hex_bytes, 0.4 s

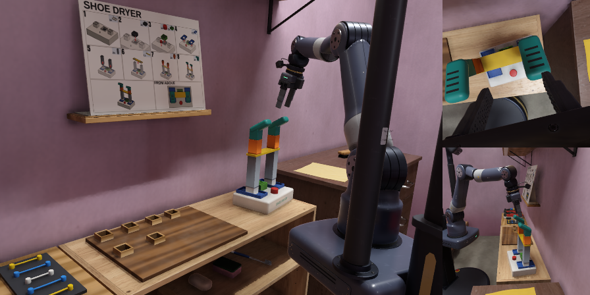R 247 103 1388, -21 97 16, 58 -1 81, 68. Base. Camera 1227, 1 20 98, 100 -5 0

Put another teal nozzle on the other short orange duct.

5825D6834800800800629800800800
